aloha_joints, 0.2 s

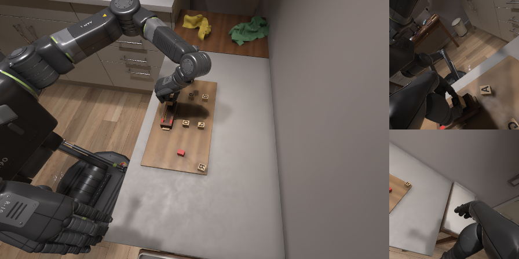R joints 131 32 -83 119 -92 96 -93, 421 -62 251, 0 0 -100, 100 0 0, 96, tips 15 -12 123, 21 106 124, 4 106 125, -13 107 122, -28 104 102. L joints 115 60 -108 90 121 -114 -138, 406 373 75, 1 0 -100, 98 18 1, 9, tips 15 -31 124, 15 -64 125, 7 -45 62, -10 -43 56, -22 -42 51. Torso joints 180. Camera 636 -21 638, -14 46 -87, 95 32 2
[2.008, 1.053, -1.884, 1.563, 2.116, -1.988, -2.408, 0.09, 0.015, -0.031, 0.124, 0.015, -0.064, 0.125, 0.007, -0.045, 0.062, -0.010, -0.043, 0.056, -0.022, -0.042, 0.051, 2.287, 0.552, -1.456, 2.078, -1.612, 1.667, -1.623, 1.00, 0.015, -0.012, 0.123, 0.021, 0.106, 0.124, 0.004, 0.106, 0.125, -0.013, 0.107, 0.122, -0.028, 0.104, 0.102, 0.180]

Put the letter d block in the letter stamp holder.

[1.986, 1.039, -1.886, 1.528, 2.125, -1.993, -2.433, 0.00, 0.017, -0.050, 0.118, 0.018, -0.045, 0.118, 0.007, -0.045, 0.062, -0.011, -0.043, 0.055, -0.021, -0.041, 0.051, 2.287, 0.552, -1.456, 2.078, -1.612, 1.667, -1.623, 1.00, 0.015, -0.012, 0.123, 0.021, 0.106, 0.124, 0.004, 0.106, 0.125, -0.013, 0.107, 0.122, -0.028, 0.104, 0.102, 0.180]
